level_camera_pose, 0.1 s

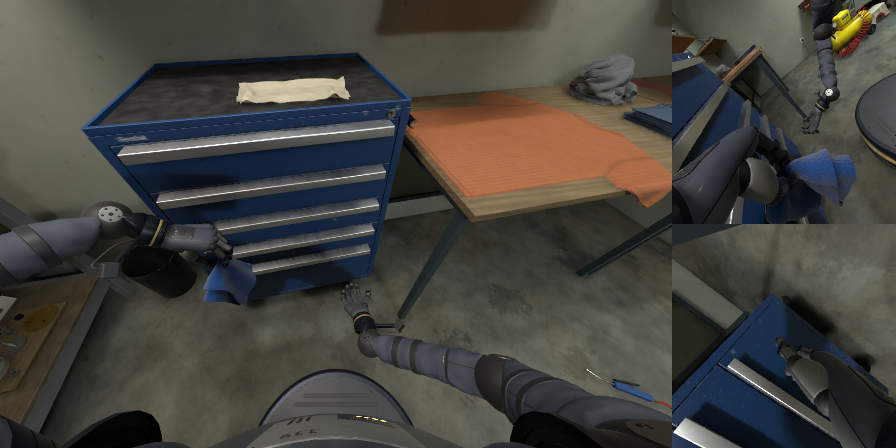R 69 741 382, -19 -30 94, -6 95 29, 0, tips 64 96 80, 23 81 105, 4 85 111, -13 78 106, -31 69 91. L -293 488 298, 15 99 3, -96 15 -22, 8, tips 16 -36 124, 22 -59 126, 4 -59 125, -13 -52 122, -28 -53 109. Base. Head 0 49. Camera 1169, 0 75 66, 100 0 0
R517685345481470594494595529000t500500500i500500500m500500500r500500500l500500500 L427622324515599503404515478008t500500500i500500500m500500500r500500500l500500500 B500500500 E500500

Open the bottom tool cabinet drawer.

R517690346m500500501 L427627324515599503404515479000t501479492i499513495m500507497
